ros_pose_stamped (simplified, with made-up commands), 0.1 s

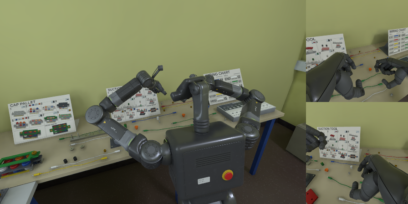R 474 -47 1033, -1 64 -77, 100 1 0, 18, tips 16 23 106, 17 70 108, 6 43 74, -10 40 66, -21 39 60. L 472 52 1103, 0 -64 -77, -100 0 0, 19, tips 17 -23 106, 17 -71 107, 6 -44 74, -10 -40 66, -21 -39 60. Base. Camera -386 271 1496, 88 -14 -46, -19 -98 -6
right_pose: {position: {x: 0.4735, y: -0.0468, z: 1.0325}, orientation: {x: -0.663, y: -0.666, z: -0.241, w: 0.244}}
right_gripper: {position: 0.0183}
right_thumb: {thumb_x: 0.0163, thumb_y: 0.0234, thumb_z: 0.1064}
right_index: {index_x: 0.0172, index_y: 0.0700, index_z: 0.1078}
right_middle: {middle_x: 0.0060, middle_y: 0.0433, middle_z: 0.0744}
right_ring: {ring_x: -0.0098, ring_y: 0.0402, ring_z: 0.0664}
right_little: {little_x: -0.0212, little_y: 0.0392, little_z: 0.0596}
left_pose: {position: {x: 0.4723, y: 0.0518, z: 1.1030}, orientation: {x: 0.664, y: -0.666, z: 0.239, w: 0.242}}
left_gripper: {position: 0.0189}
left_thumb: {thumb_x: 0.0168, thumb_y: -0.0233, thumb_z: 0.1061}
left_index: {index_x: 0.0168, index_y: -0.0707, index_z: 0.1074}
left_middle: {middle_x: 0.0062, middle_y: -0.0438, middle_z: 0.0743}
left_ring: {ring_x: -0.0100, ring_y: -0.0404, ring_z: 0.0664}
left_little: {little_x: -0.0214, little_y: -0.0389, little_z: 0.0601}
base: {forward: 0.0000, left: 0.0000, turn_left: 0.000}

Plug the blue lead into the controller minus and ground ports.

right_pose: {position: {x: 0.4728, y: -0.0476, z: 1.0331}, orientation: {x: -0.662, y: -0.666, z: -0.241, w: 0.243}}
right_gripper: {position: 0.0179}
right_thumb: {thumb_x: 0.0164, thumb_y: 0.0233, thumb_z: 0.1064}
right_index: {index_x: 0.0172, index_y: 0.0702, index_z: 0.1079}
right_middle: {middle_x: 0.0059, middle_y: 0.0433, middle_z: 0.0746}
right_ring: {ring_x: -0.0099, ring_y: 0.0403, ring_z: 0.0667}
right_little: {little_x: -0.0206, little_y: 0.0388, little_z: 0.0598}
left_pose: {position: {x: 0.4715, y: 0.0508, z: 1.1035}, orientation: {x: 0.664, y: -0.666, z: 0.240, w: 0.242}}
left_thumb: {thumb_x: 0.0170, thumb_y: -0.0228, thumb_z: 0.1061}
left_index: {index_x: 0.0173, index_y: -0.0702, index_z: 0.1071}
left_middle: {middle_x: 0.0062, middle_y: -0.0438, middle_z: 0.0737}
left_little: {little_x: -0.0211, little_y: -0.0390, little_z: 0.0602}
base: {forward: 0.0112, left: -0.0449, turn_left: 0.050}
